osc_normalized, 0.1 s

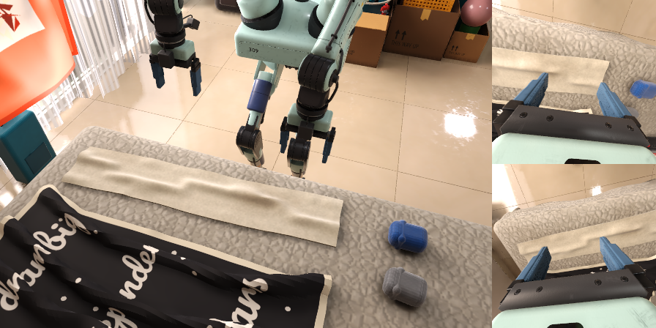R 418 -188 825, 0 0 -100, 0 100 0, 94. L 456 166 737, 0 0 -100, 0 100 0, 94. Camera 1129 247 1380, -65 -23 -72, -33 94 0

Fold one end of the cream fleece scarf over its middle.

[-0.001, -0.001, -0.036, 0.000, 0.000, 0.000, -1.00, 0.000, 0.000, 0.000, 0.000, 0.000, 0.000, -1.00]
